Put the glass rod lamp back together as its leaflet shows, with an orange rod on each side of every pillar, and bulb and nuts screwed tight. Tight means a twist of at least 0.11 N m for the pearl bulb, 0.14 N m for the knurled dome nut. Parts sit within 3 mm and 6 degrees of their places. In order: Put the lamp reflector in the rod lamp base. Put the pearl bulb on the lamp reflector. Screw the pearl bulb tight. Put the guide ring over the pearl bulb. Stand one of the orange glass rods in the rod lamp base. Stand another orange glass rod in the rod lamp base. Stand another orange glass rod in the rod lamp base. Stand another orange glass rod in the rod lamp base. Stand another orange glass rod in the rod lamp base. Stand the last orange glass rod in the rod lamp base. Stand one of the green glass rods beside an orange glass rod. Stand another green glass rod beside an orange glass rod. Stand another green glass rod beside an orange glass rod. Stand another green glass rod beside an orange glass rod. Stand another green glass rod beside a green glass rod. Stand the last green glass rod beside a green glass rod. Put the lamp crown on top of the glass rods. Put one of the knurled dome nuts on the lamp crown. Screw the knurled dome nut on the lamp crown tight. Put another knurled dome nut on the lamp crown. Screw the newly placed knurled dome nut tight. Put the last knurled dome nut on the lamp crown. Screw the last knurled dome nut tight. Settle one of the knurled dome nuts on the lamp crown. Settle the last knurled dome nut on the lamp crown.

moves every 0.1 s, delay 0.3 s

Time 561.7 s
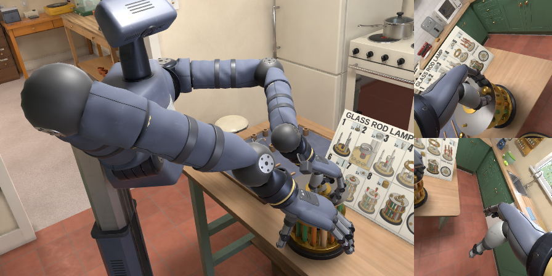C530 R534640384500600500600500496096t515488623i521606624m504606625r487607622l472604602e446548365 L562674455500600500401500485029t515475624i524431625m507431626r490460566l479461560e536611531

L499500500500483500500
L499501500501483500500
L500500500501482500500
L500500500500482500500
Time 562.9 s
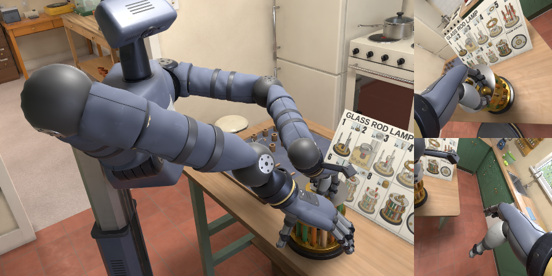C530 R534640384500600500600500496096t515488623i521606624m504606625r487607622l472604602e445549365 L561674455500600500440500420029t515475624i524431625m507431626r490460566l479461560e533619513

L500500500500497500500
L500500500
hold
hold
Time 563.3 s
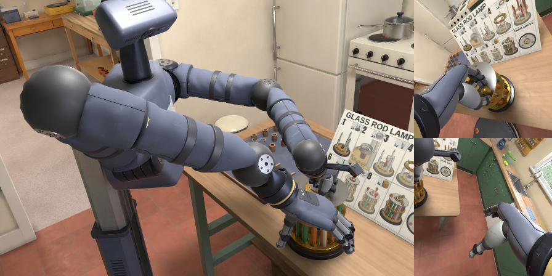C530 R534640384500600500600500496096t515488623i521606624m504606625r487607622l472604602e445549365 L561674455500600500448500415029t515475624i524431625m507431626r490460566l479461560e532620511

Lt500495500i500504500m500505500
Li500505500
Lt500495500i500505500m500506500
Lt500495500i500505500m500506500
Li500505500m500506500
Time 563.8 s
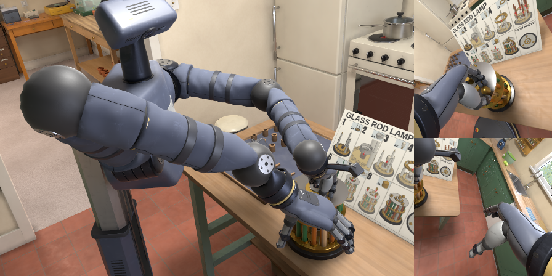C530 R534640384500600500600500496096t515488623i521606624m504606625r487607622l472604602e445549365 L561674455500600500448500415023t515472625i524434625m507434626r490460566l479461560e532620511

Lt500501500i500505500m500506500
Lt500499499i500501500m500502499
Lt500489497i499504498m499505497r500500499l500499499
Lt501480494i498507498m499508496r500500497l500500497
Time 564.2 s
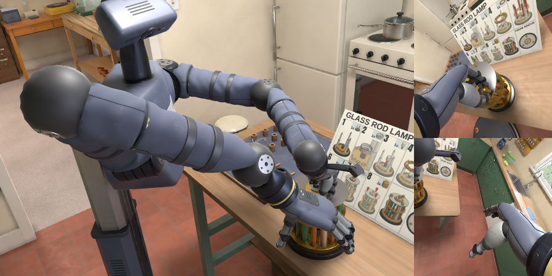C530 R534640384500600500600500496096t515488623i521606624m504606625r487607622l472604602e445549365 L561674455500600500448500415016t515470625i524439626m507439626r490460566l479461560e532620511

Lt502474491i498510496m499511495
Lt502476492r500500497l501500497
Li498511496m500512495r500500497l501499497
L500499501500502500500
L500499501500504500500r500500497l500500498
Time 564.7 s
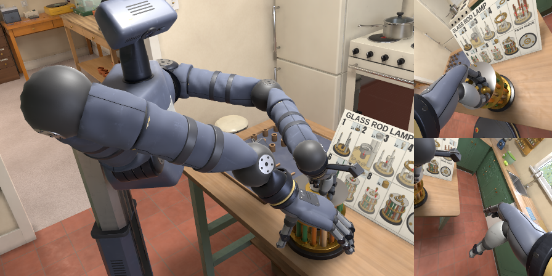C530 R534640384500600500600500496096t515488623i521606624m504606625r487607622l472604602e445549365 L561674455500600500448500415013t515468624i524440625m506440625r490460563l479461557e532620511

L501499501500507500500r500500497l500500498
L500498500500509500500
L500498501500511499500
L500498501500513500500i498510496r500499498l500499498
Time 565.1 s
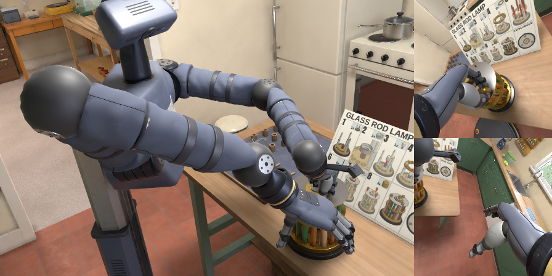C530 R534640384500600500600500496096t515488623i521606624m504606625r487607622l472604602e445549365 L561674455500600500444500417013t516468624i524440625m507440625r490460560l479460554e532619512

L500498500500514500500
L501498500500515500500
L501498500500515500500m499511495r499499499l500499499
L501498501500515500500
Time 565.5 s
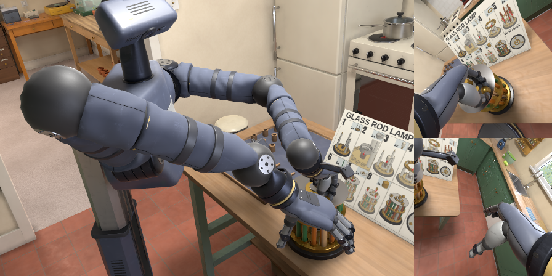C530 R534640384500600500600500496096t515488623i521606624m504606625r487607622l472604602e445549365 L561674455500600500430500428013t516468625i523440625m507440626r490459558l479460552e534617516

L500498500499515500500
L500498500499515500500t501477491r500498499
L500498500500514500500
L500498500500513500500e502499511
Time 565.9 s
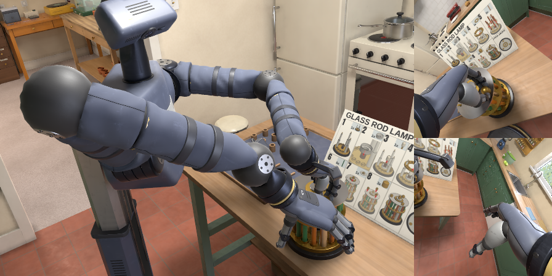C530 R534640384500600500600500496096t515488623i521606624m504606625r487607622l472604602e445549365 L561674455500600501417500444013t516468625i523440625m506440626r490459557l478459551e535616520

L499498500500511499500
L499499500499509500500
L500499500499507500500
L500498500500505500500
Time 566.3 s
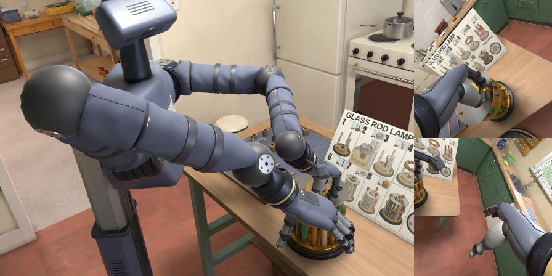C530 R534640384500600500600500496096t515488623i521606624m504606625r487607622l472604602e445549365 L561674455500600500407500464013t516468624i523440625m506440626r490457556l478459551e536614526

hold
hold
hold
hold
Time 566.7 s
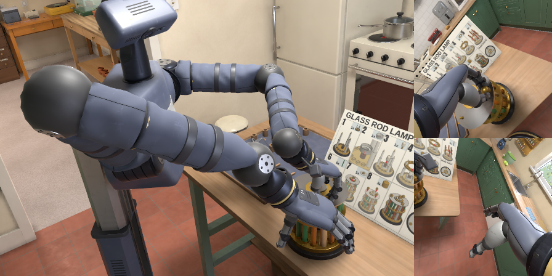C530 R534640384500600500600500496096t515488623i521606624m504606625r487607622l472604602e445549365 L561674455500600500404500473013t516468624i523440625m506440626r490457556l478459551e536614528

L500499500500502500500t500478492
L500499500500504500500
L500498500500507500500
L500499500499509500500
L500499500499511500500
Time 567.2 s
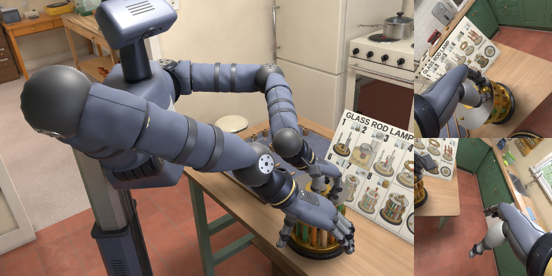C530 R534640384500600500600500496096t515488623i521606624m504606625r487607622l472604602e445549365 L561675455500600500403500475013t516468624i523440625m506440626r490457556l478459551e536614529

L500498500500513500500
L500498500500515500500
L500499500500515500500
L500499500500515500500
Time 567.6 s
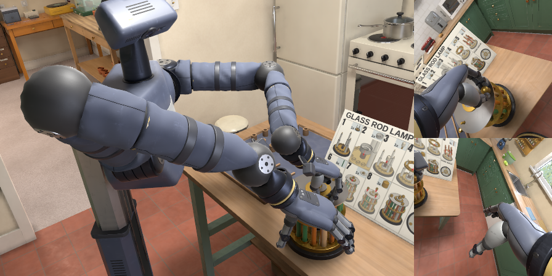C530 R534640384500600500600500496096t515488623i521606624m504606625r487607622l472604602e445549365 L561675455500600500401500487013t515468624i523440625m506440626r490457556l478459551e536613532

L501499500500515500500
L501499500499515500500
L500499500499514500500
L500499500500514500500
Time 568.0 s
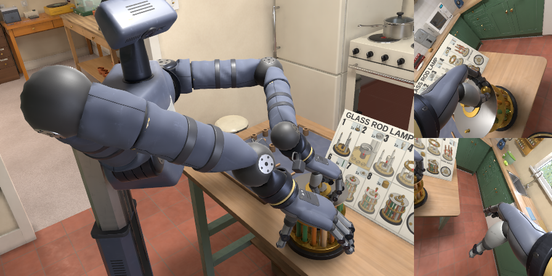C530 R534640384500600500600500496096t515488623i521606624m504606625r487607622l472604602e445549365 L561675455500600500400500509013t515468624i523440625m506440626r490457556l478459551e537611537

L500499500500514500500
L500499500500511500500
L500499500500509500500
L500499500500507500500
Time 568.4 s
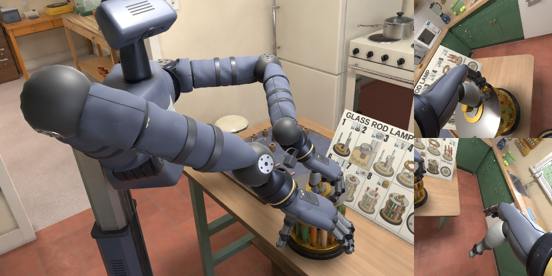C530 R534640384500600500600500496096t515488623i521606624m504606625r487607622l472604602e445549365 L562675455500600500406500534013t515468624i523440625m506440625r490457556l478459551e536610544

L500499500499505500500
hold
hold
hold
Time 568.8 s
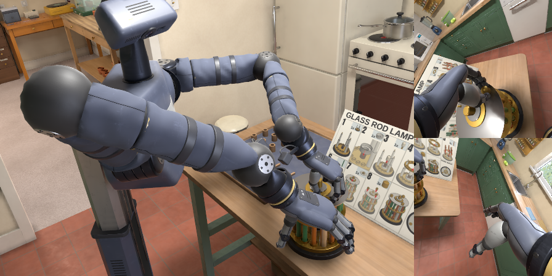C530 R534640384500600500600500496096t515488623i521606624m504606625r487607622l472604602e445549365 L562675455501600500411500545013t515468624i523440625m506440625r490457556l478459551e536610545

Lt499477492
hold
L500499500500502501500
L501499500500504501500
L501499500500507500500
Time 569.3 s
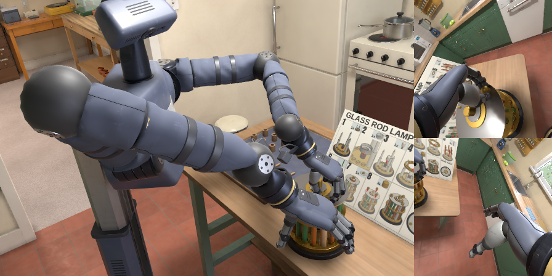C530 R534640384500600500600500496096t515488623i521606624m504606625r487607622l472604602e445549365 L562675455501600500411501546013t515468624i523440625m506440625r490457556l478459551e536610546

L500499500500509500500
L500499501500511500500
L501499501500513500500t502477491i499509497
L501498500500514500500
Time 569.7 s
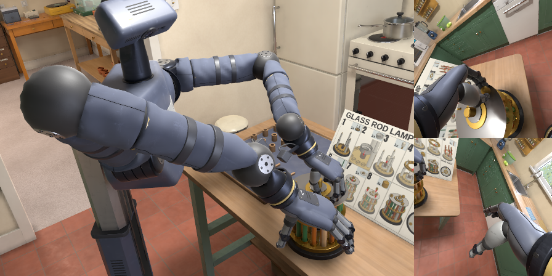C530 R534640384500600500600500496096t515488623i521606624m504606625r487607622l472604602e445549365 L561675455500600500415500553013t513468624i523440625m506440626r490457556l478459551e536610548

L501498500500515500500
L501499500500515500500
L501498500499515500500
L500498500499515500500
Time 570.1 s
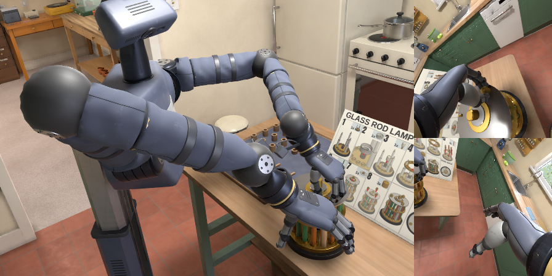C530 R534640384500600500600500496096t515488623i521606624m504606625r487607622l472604602e445549365 L562675455500600500427500569012t514468624i524440625m506440626r490457556l478459551e535609551

L500498499500515500500
L500498500500514500500t503478492
L500498500500513500500
L500498500500512500500
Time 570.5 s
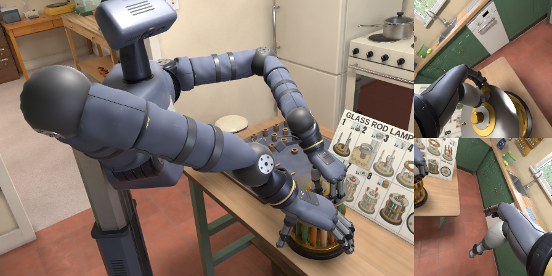C530 R534640384500600500600500496096t515488623i521606624m504606625r487607622l472604602e445549365 L562675455500600500445500583012t514468624i524440625m506440626r490457556l478459551e535608553

L499498500500510500500
L499498500500507500500
L499499500500504500500
L499499500500502500500
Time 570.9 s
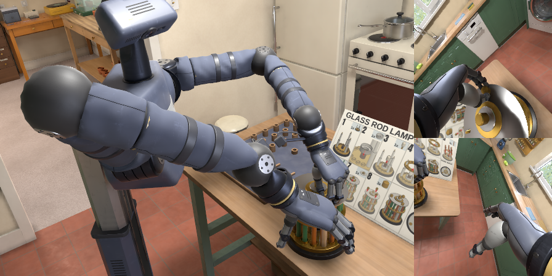C530 R534640384500600500600500496096t515488623i521606624m504606625r487607622l472604602e445549365 L562675455500600500461500592013t515468624i524440625m506440625r490457556l478459551e535608553

hold
hold
hold
hold
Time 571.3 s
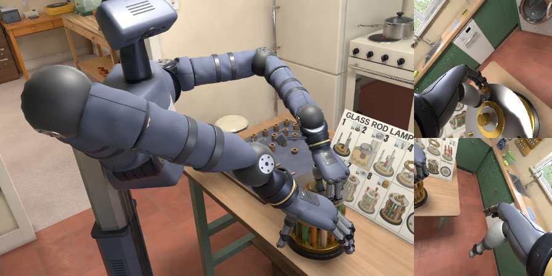C530 R534640384500600500600500496096t515488623i521606624m504606625r487607622l472604602e445549365 L562675455500600500467500594012t515468624i524440625m506440625r490457556l478459551e535609553

L499498500
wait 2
Lt501488497i499505499m500506498
Lt500499500i500500501m500501500
Lt500502500i500499500m500498500
Lt500502499i500497499m500497499
Lt500503499i500496499m500496499
Lt500506500i500493500m500493500r500501502l500501501
Lm500494500r500504503l500502505
